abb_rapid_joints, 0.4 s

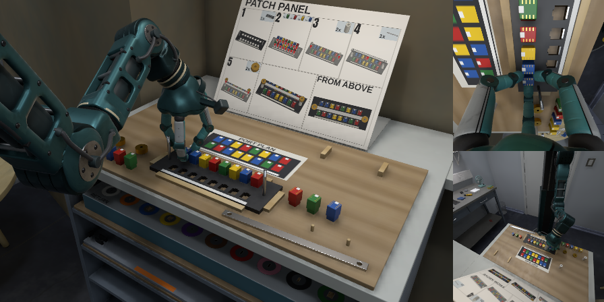R joints 9 25 91 -29 -87 -137, 537 -129 37, 0 0 -100, -53 85 0, 16, tips 0 -18 152, 15 9 151, -11 6 149. Torso joints 709. Base. Camera -178 -289 464, 86 9 -51, 10 -99 0
MoveAbsJ [9.3,24.6,90.6,-29.0,-86.8,-137.0], vmax, fine, tool0;
g_MoveTo 15.8;
Set_thumb [0.0,-17.8,151.7];
Set_index [15.5,8.9,151.5];
Set_middle [-11.1,6.4,149.1];
Set_torso [709.1];
Set_base [0.0,0.0,0.0];

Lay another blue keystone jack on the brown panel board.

MoveAbsJ [11.3,23.8,92.1,-27.9,-86.6,-138.8], vmax, fine, tool0;
g_MoveTo 0.0;
Set_thumb [0.0,3.4,139.7];
Set_index [-9.8,-6.2,133.4];
Set_middle [9.4,-5.3,134.3];
Set_base [0.1,0.0,0.1];
